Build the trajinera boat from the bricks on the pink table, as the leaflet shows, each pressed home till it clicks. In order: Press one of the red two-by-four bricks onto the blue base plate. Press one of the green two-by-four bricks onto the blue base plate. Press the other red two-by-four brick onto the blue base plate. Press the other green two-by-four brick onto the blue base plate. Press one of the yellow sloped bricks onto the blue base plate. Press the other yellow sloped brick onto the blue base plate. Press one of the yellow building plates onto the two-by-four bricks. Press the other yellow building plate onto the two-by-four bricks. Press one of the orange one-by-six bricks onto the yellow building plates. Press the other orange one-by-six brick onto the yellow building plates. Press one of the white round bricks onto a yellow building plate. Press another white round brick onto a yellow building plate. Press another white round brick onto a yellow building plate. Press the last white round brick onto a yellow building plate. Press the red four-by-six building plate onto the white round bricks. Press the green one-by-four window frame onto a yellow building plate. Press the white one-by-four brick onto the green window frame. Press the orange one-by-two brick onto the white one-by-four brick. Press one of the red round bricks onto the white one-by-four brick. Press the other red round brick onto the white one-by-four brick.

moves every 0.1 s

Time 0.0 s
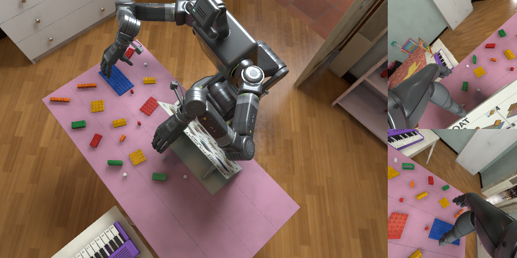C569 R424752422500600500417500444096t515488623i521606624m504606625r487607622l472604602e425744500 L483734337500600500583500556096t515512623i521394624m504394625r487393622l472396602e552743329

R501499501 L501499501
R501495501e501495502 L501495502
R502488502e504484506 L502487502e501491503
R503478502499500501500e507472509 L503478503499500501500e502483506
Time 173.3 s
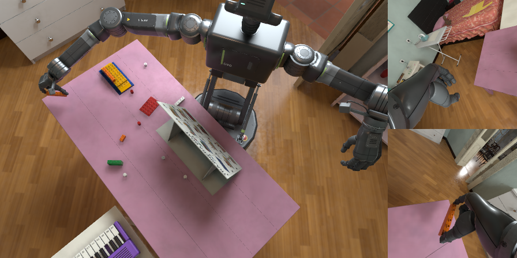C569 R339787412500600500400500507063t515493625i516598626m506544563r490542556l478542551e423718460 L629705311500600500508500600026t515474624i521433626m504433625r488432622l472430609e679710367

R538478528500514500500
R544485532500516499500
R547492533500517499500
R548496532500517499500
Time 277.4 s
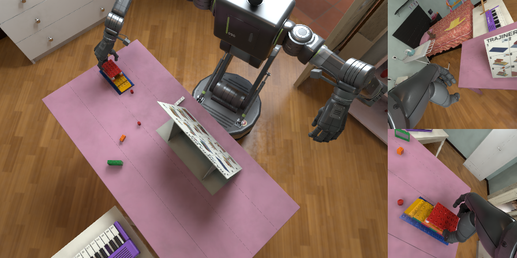C569 R401780449500600499428499430044t515506621i515588621m506544574r490541566l479539560e447715538 L607705335500600500531500595026t515474624i521433626m504433625r488432622l472430609e669711377

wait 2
Rt500499500i500501501
Rt500494502i500506503
Rt501489503i500512503
Rt500486502i500515501
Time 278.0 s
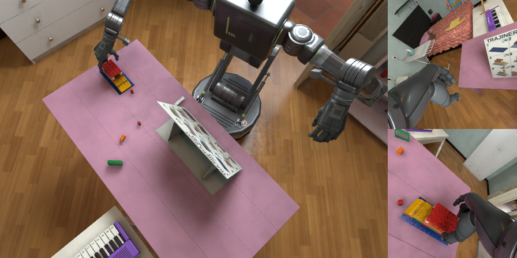C569 R401780449500600499428499430058t516498623i515598625m506544574r490541566l479539560e447715538 L607705335500600500531500595026t515474624i521433626m504433625r488432622l472430609e669711377

Rt501488500i501508500
Ri501505499
Rt499496500
Rt499498500
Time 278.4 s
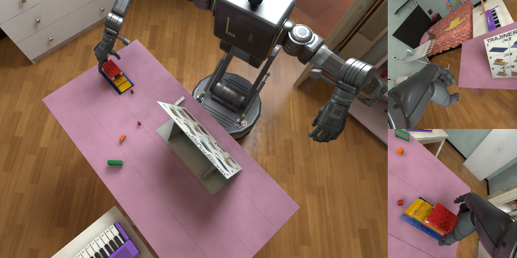C569 R401780449500600499428499430071t515488623i515606624m506544574r490541566l479539560e447715538 L607705335500600500531500595026t515474624i521433626m504433625r488432622l472430609e669711377

hold
hold
B503500503
B514499514
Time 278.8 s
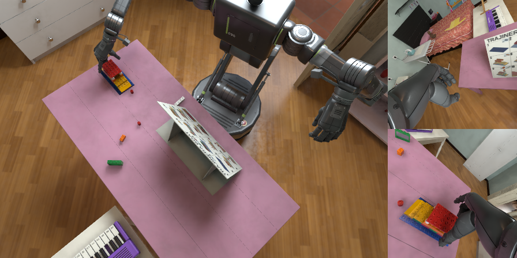C569 R401780447499600499429499430072t515487623i515606624m506544574r490541566l479539560e447715537 L608705335500600500531500595026t515474624i521433626m504433625r488432622l472430609e669711376

B529498530
B542498545
B550498553
R499500497 B552498553
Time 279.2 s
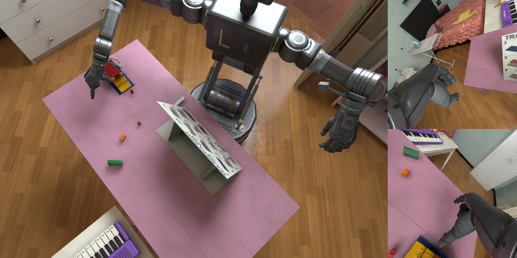C569 R395781407500600499440500420072t515488623i515606624m506544574r490541566l479539560e430715507 L615706324500600501517499598026t515474624i521433626m504433625r488432622l472430609e670711375

B547499549
B538499540
B523499525
hold
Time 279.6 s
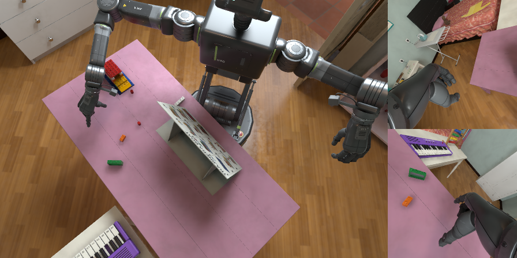C569 R395781378500600500448500415072t515488623i515606624m506544574r490541566l479539560e419715477 L623706317500600501507499600026t515474624i521433626m504433625r488432622l472430609e673711375

hold
hold
hold
hold
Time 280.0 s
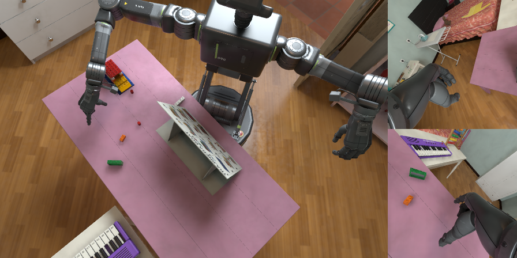C569 R396780380500600499448499415072t515488623i515606624m506544574r490541566l479539560e419715477 L624705320500600500507500600026t515474624i521433626m504433625r488432622l472430609e673711375

hold
hold
hold
hold
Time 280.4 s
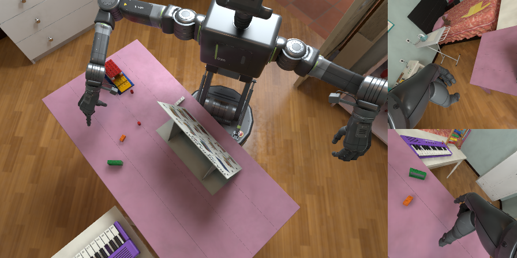C569 R396780379500600499448499415072t515488623i515606624m506544574r490541566l479539560e419715477 L624705319500600500507500600026t515474624i521433626m504433625r488432622l472430609e673711374

hold
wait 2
R499495494500503500500t500505502i500490502
R497491487500506500500t500510502
R495491471500513500500t500507502i500488503l500500499
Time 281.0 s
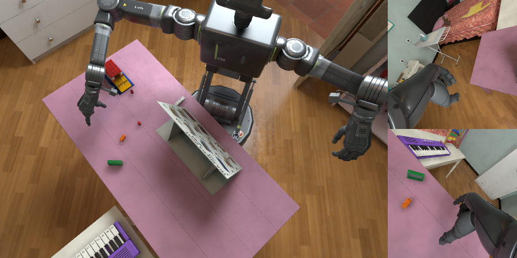C569 R395779377500600499445499417063t515493624i516598625m506544574r490541566l479539560e418715475 L623705319500600500507500600026t515474624i521433626m504433625r488432622l472430609e673711375

R494495457500520500500t500502500i500498500l501500500
R498498447501526500500t500501500i500498500
R503499444501528500500t500513502i500488501m500500498r500500498l500500499
R512499444500530501500t500500499i500502500m500500501r500499500l499500500e503495424
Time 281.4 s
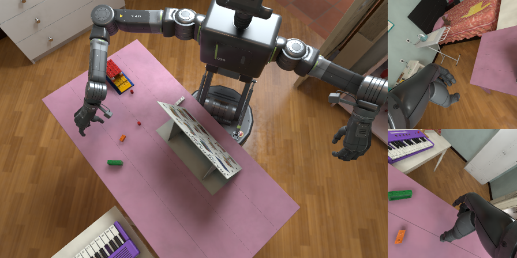C569 R394778358501600500421501438054t515498625i515591626m506544574r490541566l479539559e415714452 L623705319500600500507500600026t515474624i521433626m504433625r488432622l472430609e673711375

R520499446500530501500t500501500i500499500m500500501l500501500
R528498450500529501500t500507501i500493500m500500498r500500499l500501499
R533500455500528501500t500499500i500503500m499500500r500500501l501500500
R537504462500526501500t500506500i500498500m500500499r500501499l500500499
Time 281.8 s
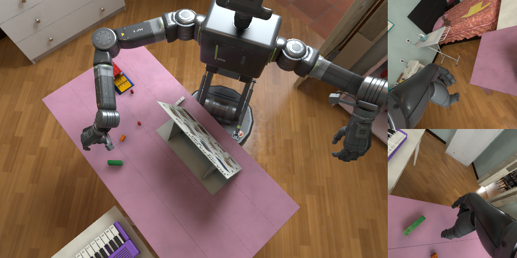C569 R404778338500600500403500474046t515504626i515587627m506544573r490540565l479540559e421713423 L624706319500600500507500600026t515474624i521433626m504433625r488432622l472430609e672711374

R538509468500522500500t500494498i500509498m500500502r500500501l500499501e529505444
R531515478500516500500
R521519487500511500500m500500501
R510519496
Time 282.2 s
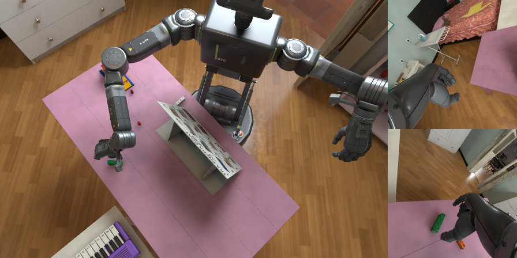C569 R416783328500600500400500498056t515499624i515595625m506543574r490540566l478539559e431716405 L624706318500600500507500600026t515474624i521433626m504433625r488432622l472430609e673711375

R503513499
R499507501
R499503501500500500500
hold
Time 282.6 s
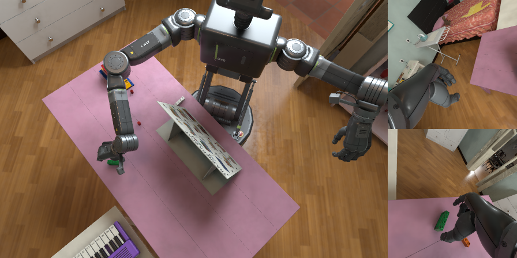C569 R417787328500600500400500500056t515498624i515596625m506543574r490540566l478539559e432719404 L624706319500600500507500600026t515474624i521433626m504433625r488432622l472430609e673711375

hold
hold
R500505502
R499511502499501500500
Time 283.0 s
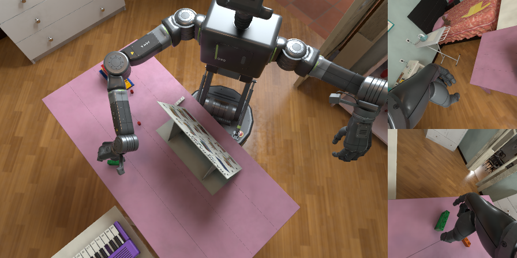C569 R417789328500600500400500500056t515498624i515596625m506543574r490540566l478539559e432719404 L624706319500600500507500600026t515474624i521433626m504433625r488432622l472430609e673711375

R499517502
R499518502
R500516502
R500512501
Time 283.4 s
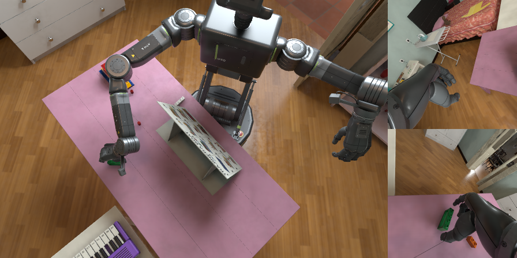C569 R417796328500600500400500501056t515498624i515596625m506543574r490540566l478539559e432723403 L624706319500600500507500600026t515474624i521433626m504433625r488432622l472430609e673711375

R500507501
R500503501
hold
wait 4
R499499502
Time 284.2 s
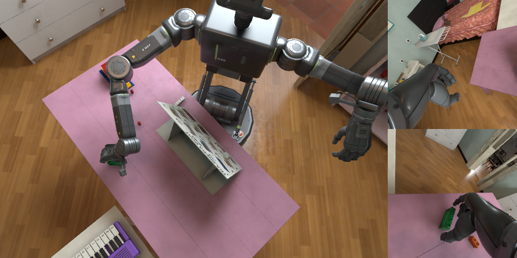C569 R417797328500600500400500501056t515498624i515596625m506543574r490540566l478539559e433724403 L624706319500600500507500600026t515474624i521433626m504433625r488432622l472430609e673711375

hold
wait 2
Rt500504500i500496500
Rt500506500i500493500
hold
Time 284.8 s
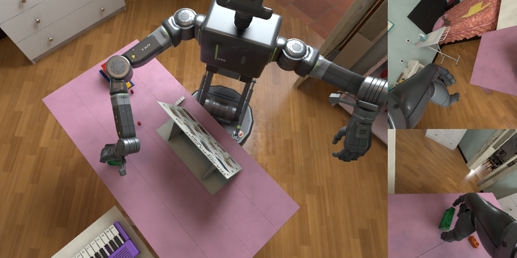C569 R417797328500600500400500501051t515502624i515592625m506543574r490540566l478539559e433724403 L624706319500600500507500600026t515474624i521433626m504433625r488432622l472430609e673711375

Rt500505500i500493500
Rt500505500i500494500
Rt500505500i500494500
Rt500505500i500494500
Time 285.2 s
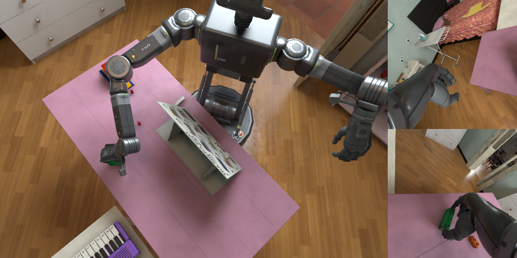C569 R417797328500600500400500501041t515507624i515584625m506543574r490540566l478539559e433724403 L624706319500600500507500600026t515474624i521433626m504433625r488432622l472430609e673711375

Rt499500500i500499500
Rt500510500i500490500m500500499r500500499l501501499
Rt501521498i501480498m500500497r500500497l501501497
R500498501t502529496i502472495
R500493501m500500497r500500497l500500497
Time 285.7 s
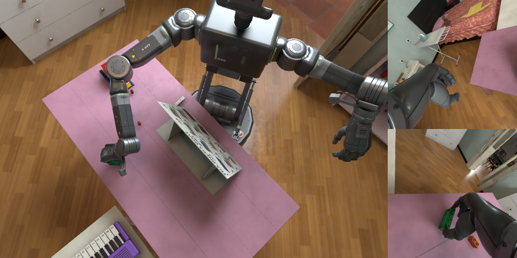C569 R417797328500600500400500501038t515509624i514582625m506544572r490540563l479540557e433724403 L624706319500600500507500600026t515474624i521433626m504433625r488432622l472430609e673711375

R500487501t502530495i503471494m500500497r500500497e498491501
R499479501m500500497r500500497l500500498e497487501
R500473501t502529495m500500497r500500497l501501498
R500469501
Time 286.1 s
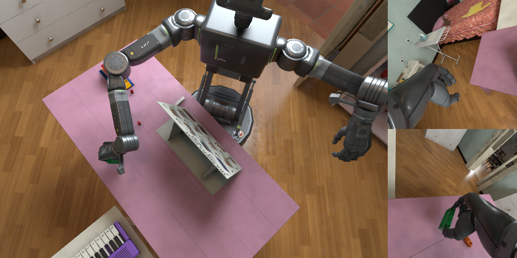C569 R417789328500600499400500501038t515510624i514582625m506544568r490540560l479540554e431720404 L624706319500600500507500600026t515474624i521433626m504433625r488432622l472430609e673711375

R500471501m500500497r500501497l500501498
R500481501
Rt501529495m500500497l500500498
Rr499501499l500501498
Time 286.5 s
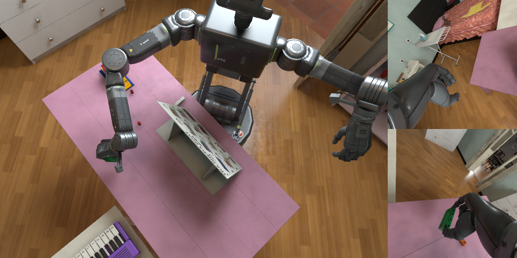C569 R417782328500600500400500501038t515510624i514582625m506544564r490541557l479541551e430716405 L624706319500600500507500600026t515474624i521433626m504433625r488432622l472430609e673711375

hold
Rm500501499r500501499
B498498500
Rm500501499r500502499 B490494500
B479487500
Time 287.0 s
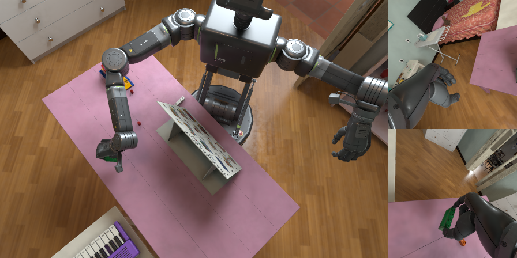C569 R417783329500600500400500501038t515510624i514582625m506545563r490542556l478542551e430716407 L623706319499600501507499600026t515474624i521433626m504433625r488432622l472430609e672711377

B469480500
B461475500
B454471500
B449467500
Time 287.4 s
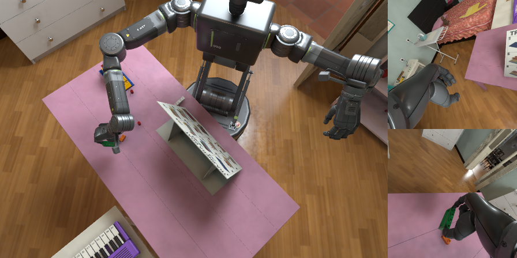C569 R412782349500600500400500501038t515510624i514582625m506545563r490543556l478542551e425716427 L618705340500600500507500600026t515474624i521433626m504433625r488432622l472430609e668711396

B448466500
B448467500
B451469500
B455471500
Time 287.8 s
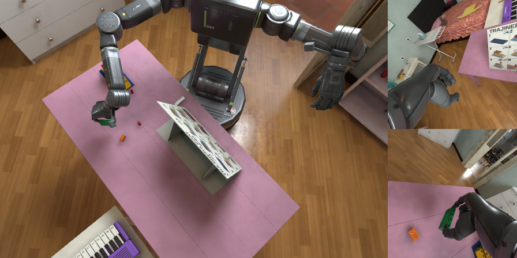C569 R405782375500600499400500501038t515510624i514582625m506545563r490543556l478542551e419716452 L612705366500600500507500600026t515474624i521433626m504433625r488432622l472430609e661711422

B462476500
Rt500529495i504471494 L500500499 B471481500
B480487500
R500500498 B491495500
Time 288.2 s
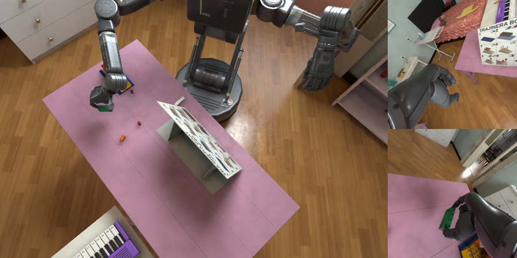C569 R401782392500600499400500501038t514510624i515582625m506545563r490543556l478542551e415716468 L608705382500600500507500600026t515474624i521433626m504433625r488432622l472430609e657711437

hold
hold
hold
Rt503528495
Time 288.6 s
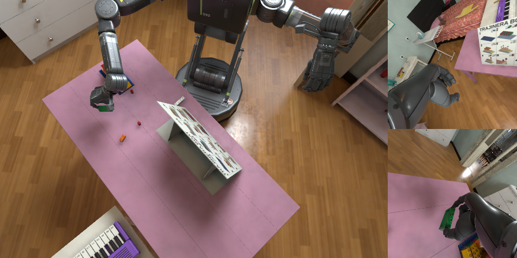C569 R402783391500600500400500501038t513510624i516582625m506545563r490543556l478542551e415716468 L608706381500600501507499600026t515474624i521433626m504433625r488432622l472430609e657711437

hold
hold
Rt504529495
hold
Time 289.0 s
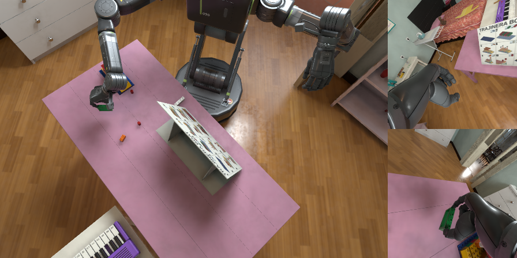C569 R401782391500600499400500501038t513510624i516582625m506545563r490543556l478542551e415716468 L608706382500600500507500600026t515474624i521433626m504433625r488432622l472430609e657711438

hold
hold
R499491503500499500500
R499483507500497500500
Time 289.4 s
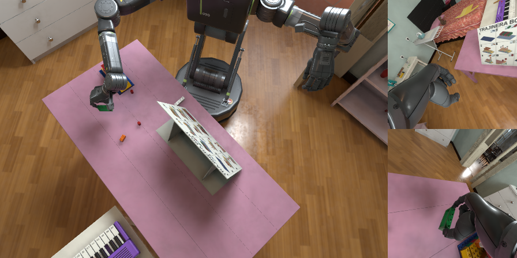C569 R401782391500600500400500500039t514510624i516582625m506545563r490543556l478542551e415716468 L608706382500600500507500600026t515474624i521433626m504433625r488432622l472430609e657711438

R498476519500491500500
R497473533500485500500
R499477546500479500500
R504484553500475499500e474493566
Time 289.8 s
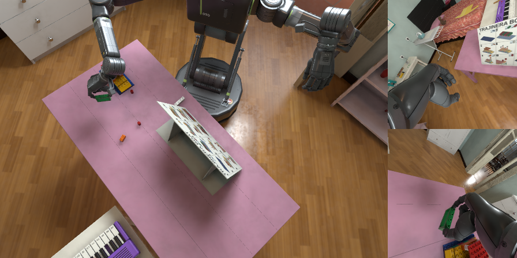C569 R401772403499600500402499482038t514510624i516582625m506545563r490543556l478542551e406712484 L608706382499600500507500600026t515474624i521433626m504433625r488432622l472430609e657711438

R512492556500473499500e479496571
R517497555500474499500t504529495e486500568
R522499551500475500500
R524501546501478500500
